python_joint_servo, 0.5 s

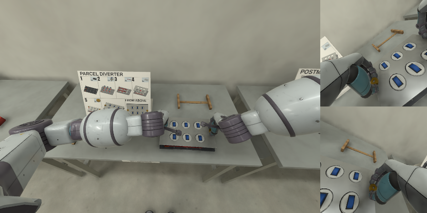R joints -52 133 22 138 -155 68 -45, 482 -270 69, 0 0 -100, 93 -37 0, 20, tips 20 38 153, 34 78 155, 9 79 154. L joints 61 38 -79 132 18 -92 77, 485 5 69, 0 0 -100, -99 12 0, 20, tips 21 -37 153, 34 -79 154, 8 -77 153. Torso joints 538. Base. Head 3 50. Camera 144 2 662, 64 3 -77, 4 -100 0
right.servo_j([-0.901, 2.325, 0.389, 2.405, -2.711, 1.179, -0.785])
right.gripper.move(0.020)
right.move_thumb(0.020, 0.038, 0.153)
right.move_index(0.034, 0.078, 0.155)
right.move_middle(0.009, 0.079, 0.154)
left.servo_j([1.071, 0.664, -1.373, 2.311, 0.319, -1.607, 1.345])
left.gripper.move(0.020)
left.move_thumb(0.021, -0.037, 0.153)
left.move_index(0.034, -0.079, 0.154)
left.move_middle(0.008, -0.077, 0.153)
torso.move(0.538)
base.move(0.000, 0.000, 0.000)
head.move(0.045, 0.873)

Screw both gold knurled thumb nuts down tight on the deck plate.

right.servo_j([-1.069, 2.427, 0.692, 2.280, -2.088, 1.533, -0.230])
right.gripper.move(0.005)
right.move_thumb(0.023, 0.053, 0.149)
right.move_index(0.032, 0.069, 0.152)
right.move_middle(0.009, 0.072, 0.151)
left.servo_j([1.270, 0.834, -1.489, 2.226, 0.809, -0.948, 0.470])
left.gripper.move(0.005)
left.move_thumb(0.024, -0.057, 0.147)
left.move_index(0.032, -0.067, 0.152)
left.move_middle(0.008, -0.071, 0.151)
base.move(0.000, 0.000, -0.001)
